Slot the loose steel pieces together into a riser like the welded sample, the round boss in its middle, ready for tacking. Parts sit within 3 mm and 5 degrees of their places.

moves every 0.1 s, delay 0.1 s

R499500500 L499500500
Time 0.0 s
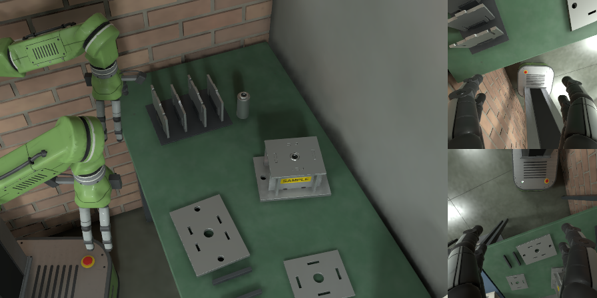C553 R437746391500600500498500600126t518426647i518574647m482574647r482426647e367711374 L431756468500600500502500400126t518574647i518426647m482426647r482574647e357714473

B502497503
B508489512
L500499499 B516479524
B524468536
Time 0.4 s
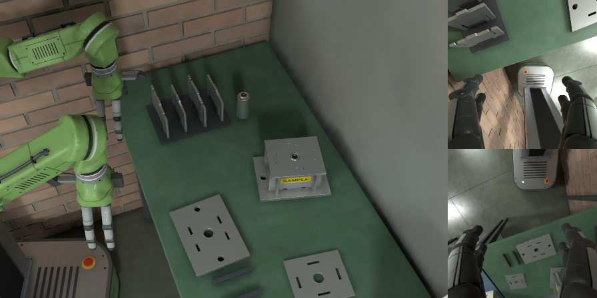C553 R439745391500600499496501600126t518426647i518574647m482574647r482426647e369711373 L431755468500600499505499400126t518574647i518426647m482426647r482574647e358714472

B530460545
B535454552
B538451556
B540449559
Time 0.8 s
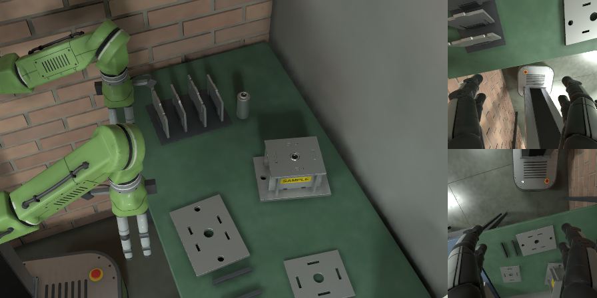C553 R457746386500600500483500598126t518426647i518574647m482574647r482426647e388711361 L439755461500600500518500402126t518574647i518426647m482426647r482574647e365714458

B539451557
B536454553
B531460547
B525467538
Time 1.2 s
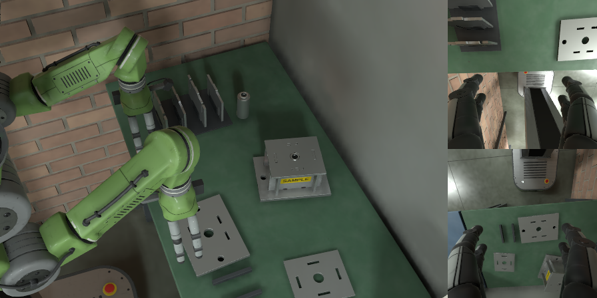C553 R479746385500600500467500594126t518426647i518574647m482574647r482426647e415711349 L449755457500600500534500406126t518574647i518426647m482426647r482574647e376714441

B517476527
B509487515
hold
hold
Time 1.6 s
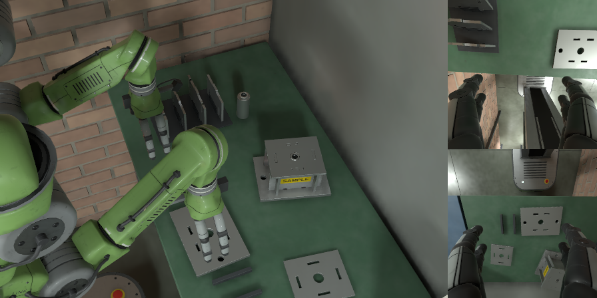C553 R488746386499600500460500592126t518426647i518574647m482574647r482426647e429711345 L454755455500600500541500409126t518574647i518426647m482426647r482574647e382714433

R497498502
hold
hold
hold
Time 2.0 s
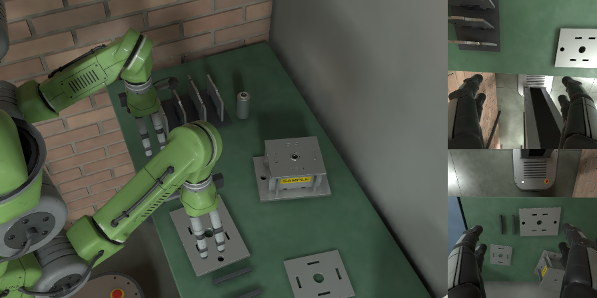C553 R486745387500600500460500592126t518426647i518574647m482574647r482426647e429711345 L452755456500600500540500409126t518574647i518426647m482426647r482574647e382714433

hold
hold
hold
hold
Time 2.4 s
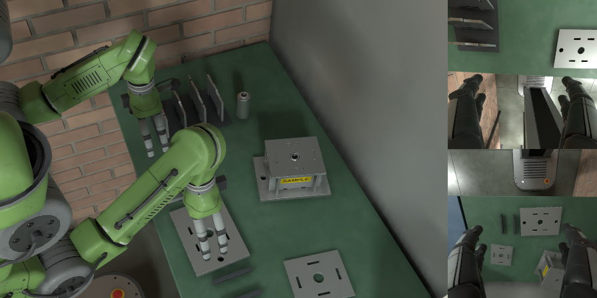C553 R488746386500600500460500592126t518426647i518574647m482574647r482426647e429711345 L453755456500600500540500409126t518574647i518426647m482426647r482574647e383714433

R503499499 L502500504500498500500t500497500i500503500m500503500r500497500
R511500497 L508502509500495500500t500492500i500509500m500509500r500491500
R521500495 L516504519500489500500t500488500i500512500m500512500r500488500
R530500491 L521506528500484500500t500489500i500511500m500511500r500489500
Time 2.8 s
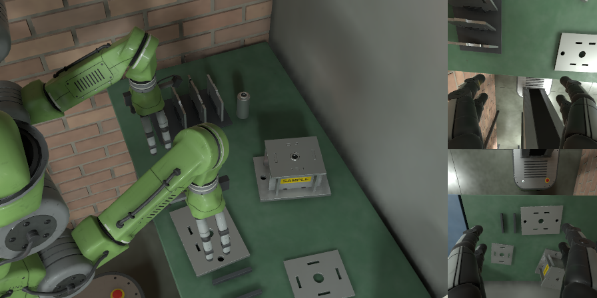C553 R490746386500600500460500592126t518426647i518574647m482574647r482426647e430711346 L455756459500600500545500411121t518569647i518432647m482432647r482568647e385714433

R538500484 L524508535500479500500t500492500i500511500m500511500r500489500
R543500476 L525509540501475499500t500494500i500511500m500511500r500489500
R543499468 L523510543501471499500t500495500i500511500m500511500r500489500
R541498461 L520510543501469499500t500495500i500511500m500511500r500489500
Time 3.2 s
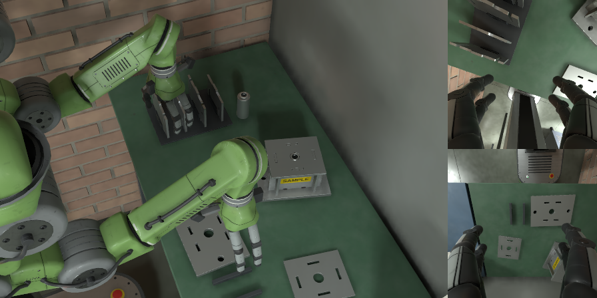C553 R507746379499600500460500592126t518426647i518574647m482574647r482426647e439710350 L465760474500600499571500430096t518558647i518446647m482446647r482554647e397717439

R536499457 L516510541501469499500t500493500i500511500m500511500r500489500
R531499456 L513510540501469499500t500492500i500511500m500511500r500489500
R525499461 L510511539501468500500t500491500i500512500m500512500r500488500
R519499467 L508511538501468500500t500491500i500512500m500512500r500488500
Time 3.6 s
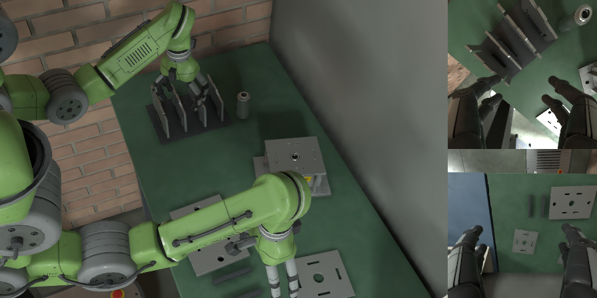C553 R522746361499600500460499592126t518426647i518574647m482574647r482426647e450708349 L472765492500600499595500469075t518549647i518458647m482458647r482542647e409720449

R512499478 L506511537501469499500t500491500i500512500m500512500r500488500
R506499487 L505511537501469499500t500492500i500512500m500512500r500488500
R502499493 L504510534501471499500t500490500i500512500m500512500r500488500
L504509530501474499500t500488500i500512500m500512500r500488500
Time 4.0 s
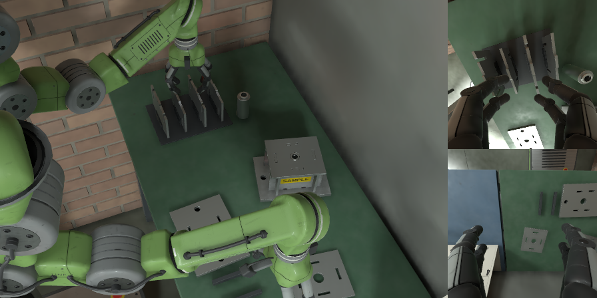C553 R527746353499600500460500592126t518426647i518574647m482574647r482426647e454707347 L475770508499600499599501514051t518539647i518472647m482472647r482528647e416721458

L503506521501481499500t500488500i500506500m500506500r500494500
L501504512501488500500t500487500i500505500m500505500r500495500
L500501505t500496499i500503499m500503499r500497499
Lt500494498i500512496m500512496r500488496
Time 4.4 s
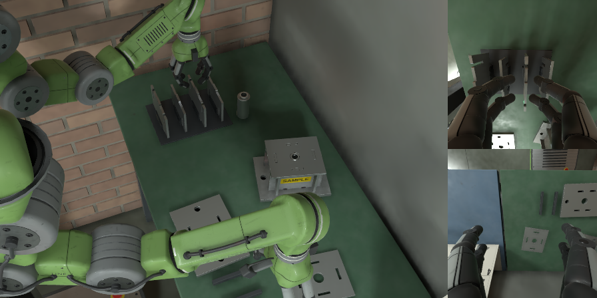C553 R528746353500600500460500592126t518426647i518574647m482574647r482426647e455707347 L476772516499600499593501538027t518524647i518481647m482481647r482519647e420721464

L499499499t500497500i500501500m500501500r500499500
Lt500497499i500503499m500503499r500497499
Lt500492498i500509497m500509497r500491497
Lt500498500i500497501m500497501r500503501
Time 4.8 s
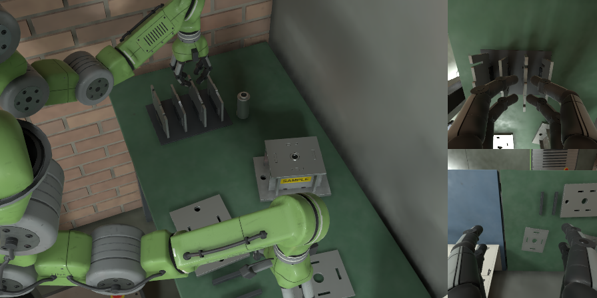C553 R527746353500600500460500592126t518426647i518574647m482574647r482426647e455707347 L476772516500600500593500537019t518520646i518486646m482486646r482515646e420721464

Lt500498500i500502500m500502500r500498500
L499499499t500502502i500492503m500492503r500508503
hold
R498499499 Li500495501m500495501r500505501
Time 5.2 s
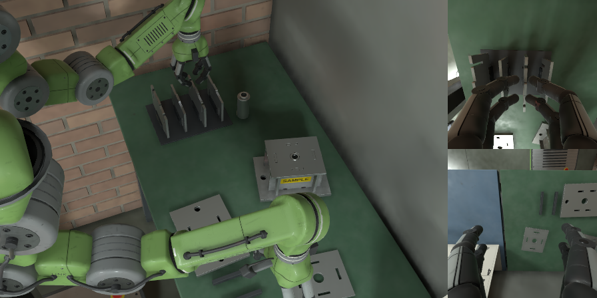C553 R528746353500600500460500592126t518426647i518574647m482574647r482426647e455707347 L476772516500600500593500537016t518518646i518486646m482486646r482514646e420721464

hold
hold
L501503500
L502508501
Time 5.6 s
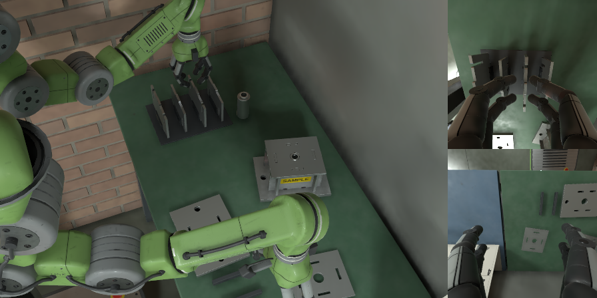C553 R527746353500600500460500592126t518426647i518574647m482574647r482426647e454707347 L476772516500600500593500537020t518518647i518482647m482482647r482518647e420721464

L503517501
L503524500
L501524500
L500520500
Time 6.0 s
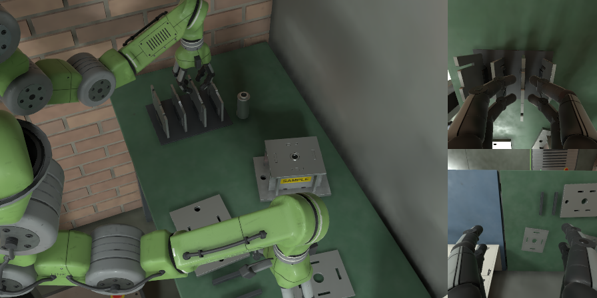C553 R527746353500600500460500592126t518426647i518574647m482574647r482426647e454707347 L478781517499600500593501537020t518518647i518482647m482482647r482518647e421723465

L499515499
L499510499
L499505499
L499501499501500499500
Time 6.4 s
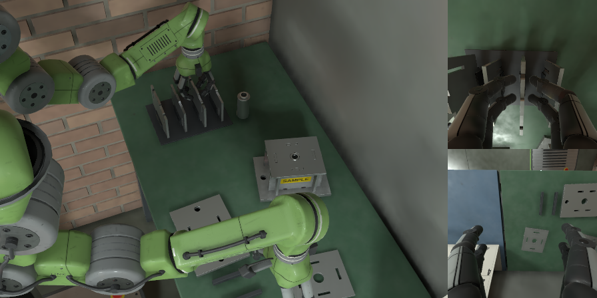C553 R527746353500600500460500592126t518426647i518574647m482574647r482426647e454707347 L478787517500600500593501537020t518518647i518482647m482482647r482518647e421725465

hold
hold
Lt500497500i500503500m500503500r500497500
Lt500495500i500505500m500505500r500495500
Lt500495500
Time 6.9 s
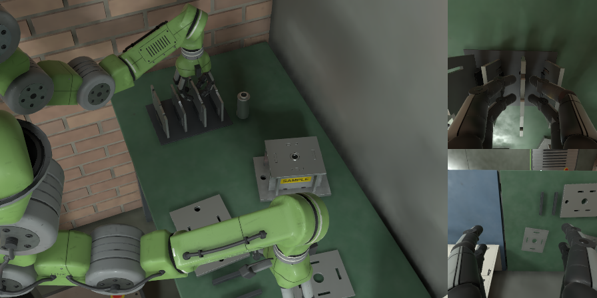C553 R527746353500600500460500592126t518426647i518574647m482574647r482426647e454707347 L478787517500600500593500537019t518518647i518482647m482482647r482518647e420725464

L499499500t500495500i500505500m500505500r500495500
Lt500495500i500505500m500505500r500495500
Lt500495500i500505500m500505500r500495500
Lt500495500i500505500m500505500r500495500
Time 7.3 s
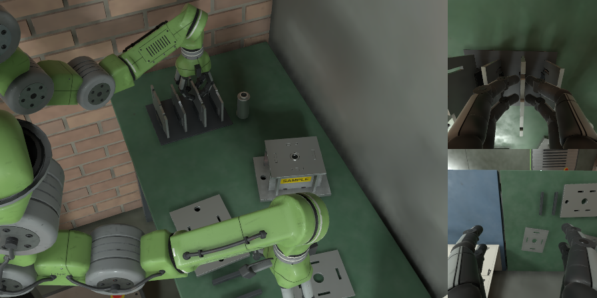C553 R527746353500600500460500592126t518426647i518574647m482574647r482426647e454707347 L478787517500600500593500537007t518511647i518488647m482488647r482512647e420725464

Lt500499500i500505500m500505500r500495500
Lt500495498i500507497m500507497r500493497
Lt500486493i500520490m500519490r500481490
Lt500478487i500530481m500530481r500470481
Lt500476486i500532479m500532479r500468479
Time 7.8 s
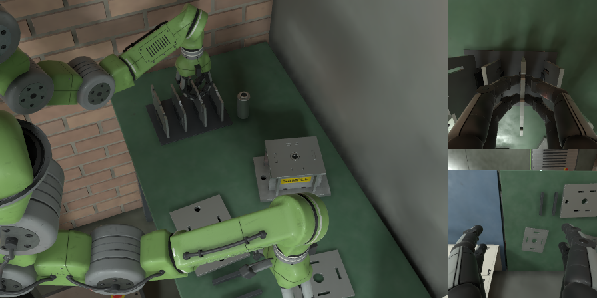C553 R527746353500600500460500592126t518426647i518574647m482574647r482426647e454707347 L478787517500600500593500537001t518509647i518491647m482491647r482509647e420725464

Lt500477487m500531480
L499493499t500478487i500531480
L499487499
L500475500
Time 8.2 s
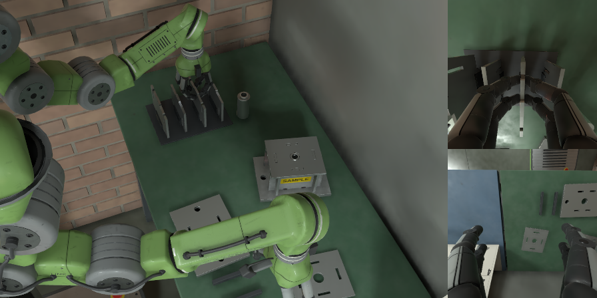C553 R527746353500600500460500592126t518426647i518574647m482574647r482426647e454707347 L478787517500600500593500537000t518508646i518492646m482492646r482508646e420725464

L500464499
L500452496
L501450490
L504456475
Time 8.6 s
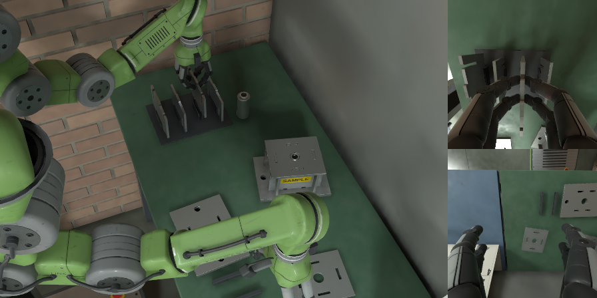C553 R527746353500600500460500592126t518426647i518574647m482574647r482426647e454707347 L478774516500600501593499537000t518508646i518492646m482492646r482508646e420722464

L507467460499499501500
L509480449
L511490443
L510497439499499500500
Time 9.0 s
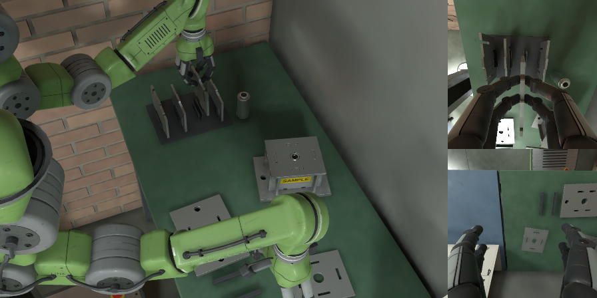C553 R527746353500600500460500592126t518426647i518574647m482574647r482426647e454707347 L481760502500600501592499538000t518507646i518492646m482492646r482508646e420719458

L510498439
R499499500 L510498440e497501479
L510498440
L510498440499499500500
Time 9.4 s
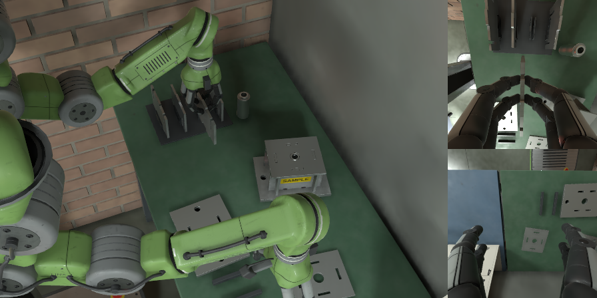C553 R527746353500600500460500592126t518426647i518574647m482574647r482426647e454707347 L485760477500600501592499539000t518507646i518492646m482492646r482508646e418721447

L510498440
L510498440
L510498440
L509498440499499499500
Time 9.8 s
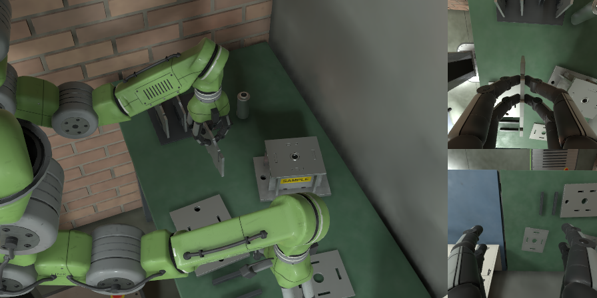C553 R528746353500600500460500592126t518426647i518574647m482574647r482426647e454707347 L490760452500600501592500540000t518507646i518492646m482492646r482508646e418722439

L509499442
L508508448
L507517457498499500500
L504527471
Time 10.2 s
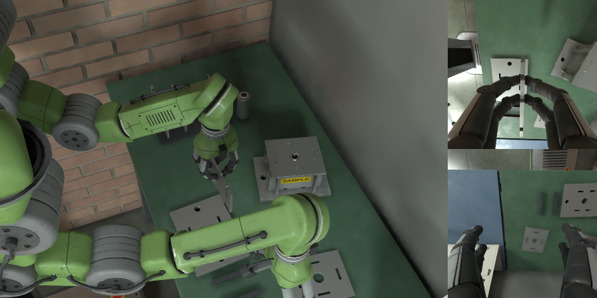C553 R528746353500600500460500592126t518426647i518574647m482574647r482426647e454707347 L495761428500600501591499541000t518507646i518492646m482492646r482508646e422723432

L502533484
L500536493
L499533498
L498524501
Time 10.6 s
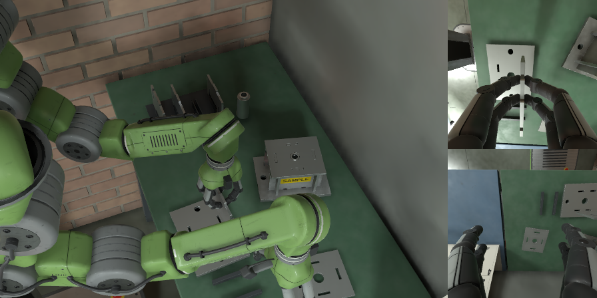C553 R528746353500600500460500592126t518426647i518574647m482574647r482426647e454707347 L497775419499600501591501542000t518507646i518492646m482492646r482508646e422729430

L498514501
L499505501
L499500501500500499500
hold
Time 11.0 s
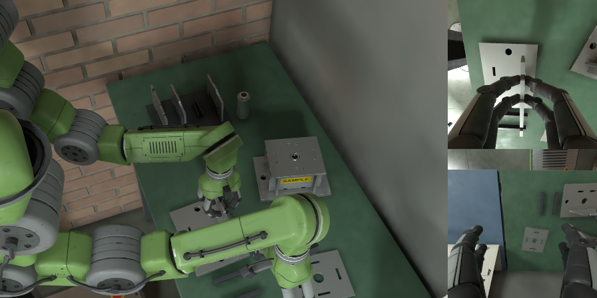C553 R528746353500600500460500592126t518426647i518574647m482574647r482426647e454707347 L497784419500600500591500542000t518507646i518492646m482492646r482508646e421732430

hold
hold
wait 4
L499500501499501500500
L500502501498501500500
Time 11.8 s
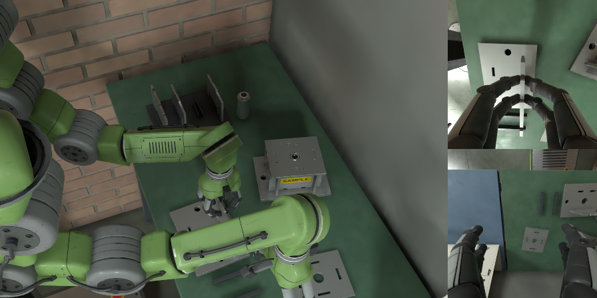C553 R528746353500600500460500592126t518426647i518574647m482574647r482426647e454707347 L497784419500600500591500542000t518507646i518492646m482492646r482508646e421732430

L500502501
L500501501
L499501501
hold
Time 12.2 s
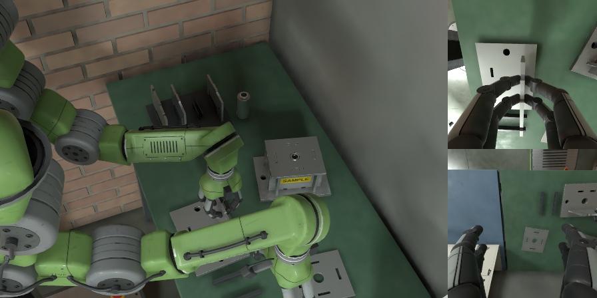C553 R528746353500600500460500592126t518426647i518574647m482574647r482426647e454707347 L497785419500600499591501541000t518507646i518492646m482492646r482508646e421732430

L499498500
L500498501
L501498501
L501499502
L501498501
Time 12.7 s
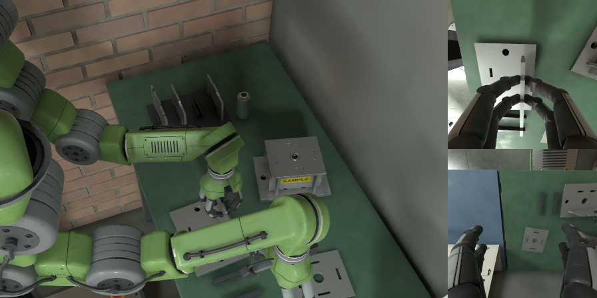C553 R528746353500600500460500592126t518426647i518574647m482574647r482426647e454707347 L498785419500600499591501541000t518507646i518492646m482492646r482508646e422732430

L501498501
L500498501
L498499500
L497499500
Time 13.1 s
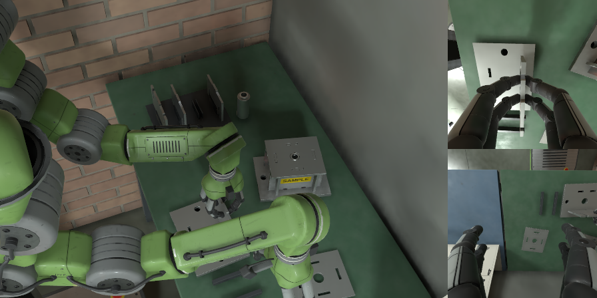C553 R528746353500600500460500592126t518426647i518574647m482574647r482426647e454707347 L498786420499600499591501541000t518508646i518492646m482492646r482508646e422732430

L496501499
L497502500
L498503500
hold
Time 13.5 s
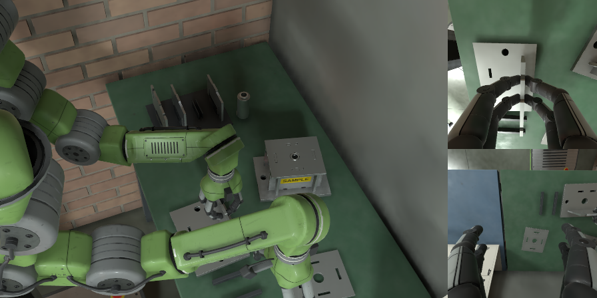C553 R528746353500600500460500592126t518426647i518574647m482574647r482426647e454707347 L497787419500600499591501541000t518507646i518492646m482492646r482508646e421732430

hold
hold
L498500500t500489495i500517492m500517492r500483492
Lt500501500i500501500m500501500r500499500
Li500499500m500499500r500501500
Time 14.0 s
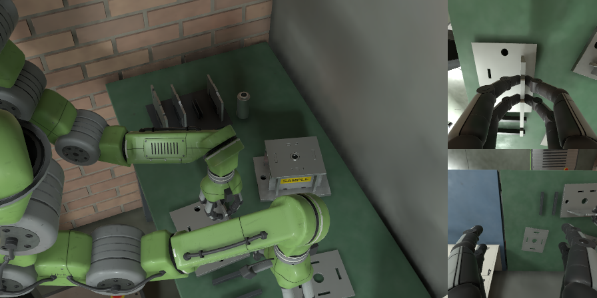C553 R528746353500600500460500592126t518426647i518574647m482574647r482426647e454707347 L498788419500600499591500541000t518508646i518492646m482492646r482508646e421732430

Lt500501500i500499500m500499500r500501500
Lt500501499i500498499m500498499r500501499
Lt500502499i500498499m500498499r500502499
Lt500508500i500492500m500492500r500508500
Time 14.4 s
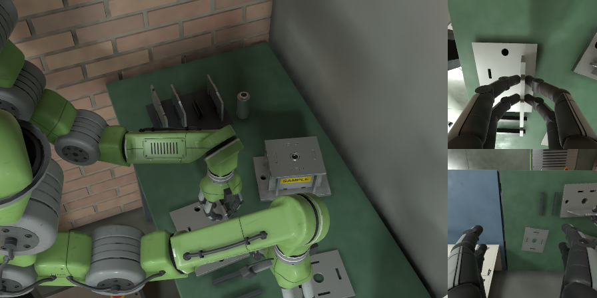C553 R528746353500600500460500592126t518426647i518574647m482574647r482426647e455707347 L497788419500600499591501541005t518510646i518489646m482489646r482510646e421732430

Lr500508500
hold
Lr500502500
hold
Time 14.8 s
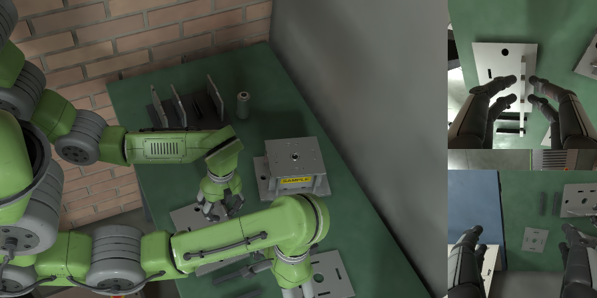C553 R527746353500600500460500592126t518426647i518574647m482574647r482426647e454707347 L497788419500600499591501541020t518518646i518482647m482482647r482518646e421732430

L499499501
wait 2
L499497500
L499492500
L499484500
L499474501
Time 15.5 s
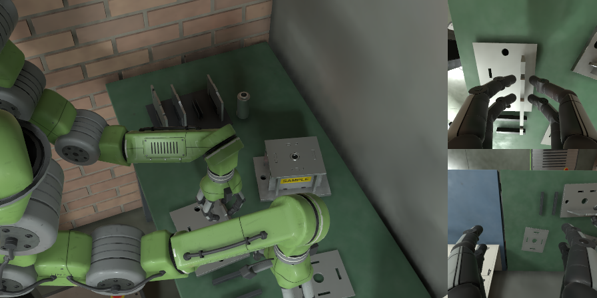C553 R528746353500600500460500592126t518426647i518574647m482574647r482426647e454707347 L497786419500600499591501541020t518518646i518482647m482482647r482518646e421732430

L497467506
L493465514
L486473525
L480483537500501501500
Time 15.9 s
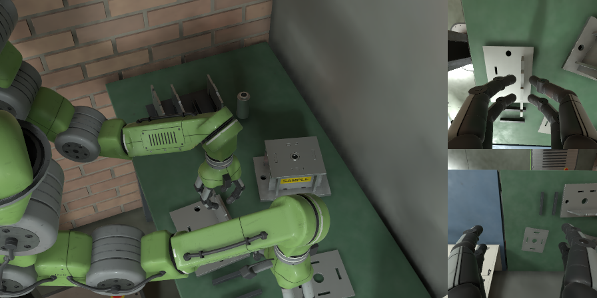C553 R528746353500600500460500592126t518426647i518574647m482574647r482426647e454707347 L496774422501600499591500541020t518518646i518482647m482482647r482518646e421730431

L476493546
L474499550
L473501552501501500500
L472502552
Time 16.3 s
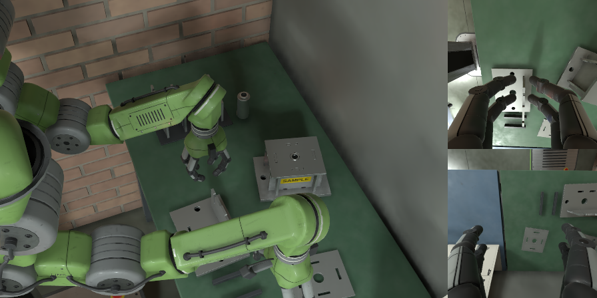C553 R527746353500600500460500592126t518426647i518574647m482574647r482426647e455707347 L487770439500600498592500540020t518518646i518482647m482482647r482518646e413729436

L472502552
L472501552
L473501552501501501500
L472502552
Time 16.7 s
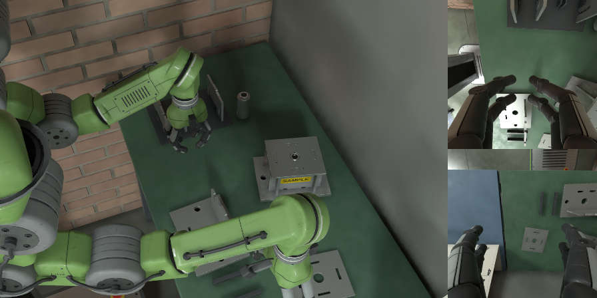C553 R527746353500600500460500592126t518426647i518574647m482574647r482426647e455707347 L476770461501600498592500539020t518518646i518482647m482482647r482518646e404730440

L472502552
L472502552501501501500
L473502552
L474502550501501500500
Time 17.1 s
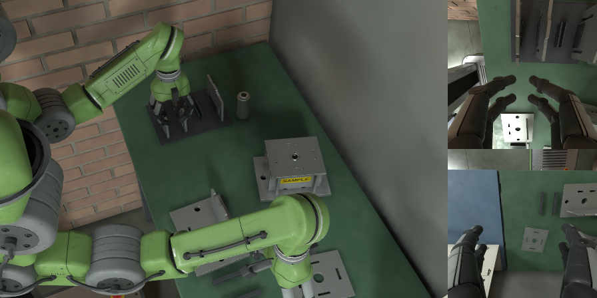C553 R527746353500600500460500592126t518426647i518574647m482574647r482426647e455707347 L464771482500600498592500538020t518518646i518482647m482482647r482518646e401729443

L476501546
L479500538
L484500528
L489500518
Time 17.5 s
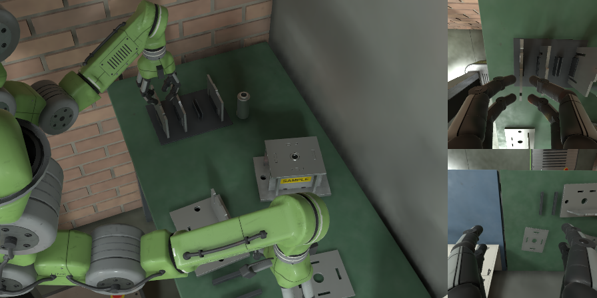C553 R527746353500600500460500592126t518426647i518574647m482574647r482426647e455707347 L454772501500600498593500537020t518518646i518482647m482482647r482518646e402728448

L494500510
hold
hold
hold
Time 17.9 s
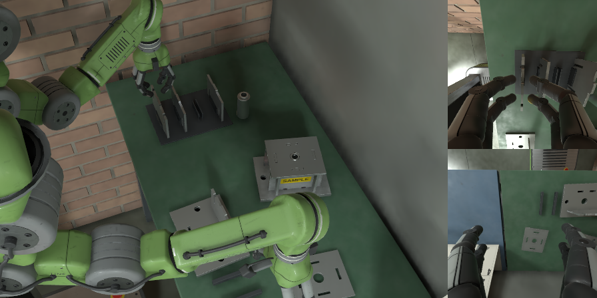C553 R527746353500600500460500592126t518426647i518574647m482574647r482426647e455707347 L452772507500600499593500537020t518518646i518482647m482482647r482518646e402727450

hold
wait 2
L500500499
hold
hold
